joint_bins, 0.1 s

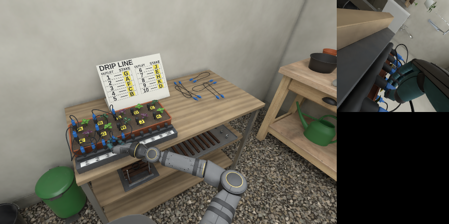R joints 69 88 90 116 -31 -1 -138, 589 109 925, 98 17 -10, -15 98 13, 8, tips 9 29 104, 18 49 105, 4 50 106. Torso joints 419. Base. Camera -22 106 1544, 71 -32 -63, -40 -91 0

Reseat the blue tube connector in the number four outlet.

128 128 128 128 128 128 128 30 128 128 128 128 128 128 128 128 128 128 128 128 128
